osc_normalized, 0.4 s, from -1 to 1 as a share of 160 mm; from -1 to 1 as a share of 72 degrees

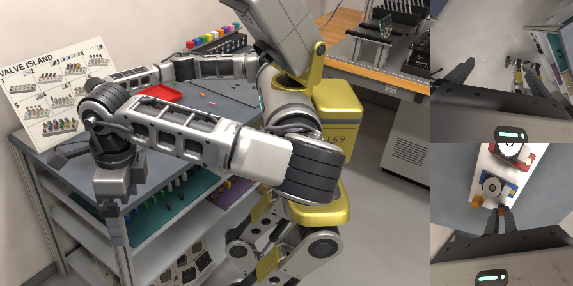R 575 -155 62, 0 0 -100, -100 8 0, 13. L 385 383 317, 0 0 -100, 0 -100 0, 110. Base. Camera 232 852 805, 0 -81 -59, -100 0 1

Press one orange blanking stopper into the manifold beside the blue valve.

[-0.006, -0.004, -0.036, 0.000, 0.000, 0.000, 0.84, 0.000, 0.000, 0.000, 0.000, 0.000, 0.000, -1.00, 0.000, 0.000, 0.000]
